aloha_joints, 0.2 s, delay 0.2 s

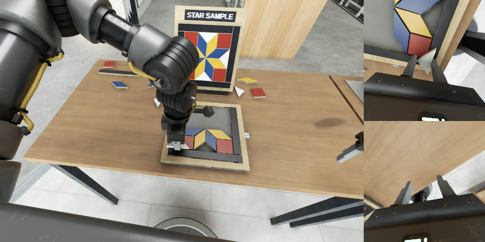R joints 128 70 -128 126 -81 9 -14, 380 -451 86, 0 1 -100, -39 -92 0, 62. L joints 110 7 -110 121 -65 8 -65, 401 61 60, 0 0 -100, -100 -5 0, 37. Torso joints 681. Base. Head 8 52. Camera 125 10 524, 61 9 -79, 14 -99 0
[1.913, 0.120, -1.921, 2.111, -1.137, 0.143, -1.132, 0.34, 2.231, 1.215, -2.226, 2.204, -1.419, 0.163, -0.241, 0.56, 0.681, 0.000, 0.000, 0.000, 0.140, 0.907]

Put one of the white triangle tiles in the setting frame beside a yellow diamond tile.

[1.908, -0.030, -1.897, 1.939, -1.133, 0.195, -1.144, 0.30, 2.234, 1.215, -2.225, 2.205, -1.422, 0.167, -0.240, 0.56, 0.679, 0.000, 0.000, 0.000, 0.141, 0.907]
